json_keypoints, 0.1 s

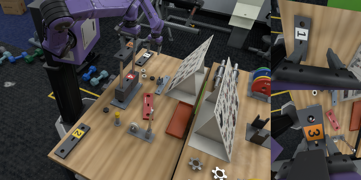R 393 -117 1074, -1 -1 -100, 97 -24 0, 58. L 489 271 827, 0 0 -100, 95 -30 0, 72. Base. Camera 589 -991 1631, -12 71 -69, 98 21 5
{"right": {"points": [393.1, -115.2, 1193.8, 354.7, -107.3, 1073.9, 430.3, -126.4, 1073.7]}, "left": {"points": [488.7, 271.2, 946.8, 533.1, 257.2, 827.0, 445.3, 284.8, 826.6]}, "base": [0.0, 0.0, 0.000]}

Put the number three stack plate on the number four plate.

{"right": {"points": [392.3, -114.3, 1187.6, 358.8, -108.2, 1067.7, 424.6, -124.7, 1067.6]}, "left": {"points": [487.8, 271.6, 947.2, 532.3, 257.7, 827.5, 444.5, 285.2, 826.9]}, "base": [-0.2, 0.0, 0.000]}
